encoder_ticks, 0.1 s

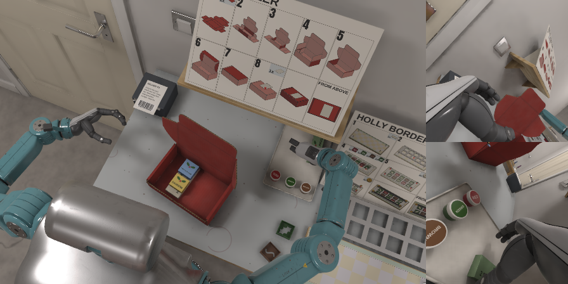R joints 63 36 -57 49 100 -57 -97, 629 -294 899, 39 -5 -92, 13 99 0, 89, tips 15 -6 124, 21 98 125, 4 99 125. L joints -15 49 8 104 143 -51 -6, 382 264 1041, -6 -100 -1, -100 6 0, 60, tips 15 -10 124, 21 -84 125, 4 -84 125. Torso joints 359. Base. Camera 9 -245 2281, 35 17 -92, 44 -90 0
2767,2459,1394,2604,3186,1401,945,89,15,-6,124,21,98,125,4,99,125,1882,2611,2136,3237,3670,1471,1981,60,15,-10,124,21,-84,125,4,-84,125,359,0,0,2048

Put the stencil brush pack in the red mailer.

2768,2453,1395,2593,3186,1401,938,89,15,-5,124,21,99,125,4,99,125,1882,2611,2136,3237,3670,1472,1981,60,15,-9,124,21,-85,125,4,-85,125,359,0,0,2048
